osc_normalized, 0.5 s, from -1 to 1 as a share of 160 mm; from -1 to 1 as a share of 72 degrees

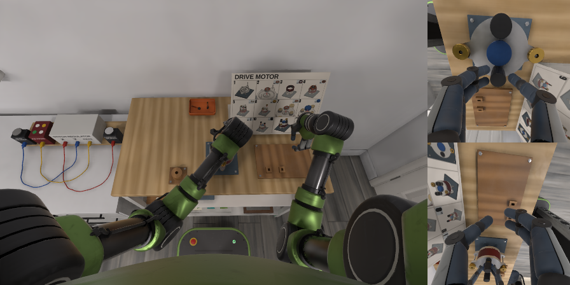R 477 -324 1041, 0 0 -100, -98 -22 0, 20, tips 0 -19 145, 12 18 147, -12 18 146. L 489 -74 994, 1 0 -100, 100 -3 1, 31, tips 0 25 146, 12 -23 147, -12 -24 147. Base. Head 0 62. Camera 97 -2 1755, 47 0 -88, 0 -100 0

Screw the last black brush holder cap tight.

[0.000, 0.000, 0.000, 0.000, 0.000, 0.000, 0.68, 0.000, 0.000, 0.000, 0.000, 0.000, 0.000, 0.000, 0.000, 0.000, -0.005, 0.003, -0.002, 0.000, 0.001, 0.289, 0.50, 0.000, 0.000, 0.000, 0.000, 0.000, 0.000, 0.000, 0.000, 0.000, 0.000, 0.000, 0.000, 0.000, 0.000]
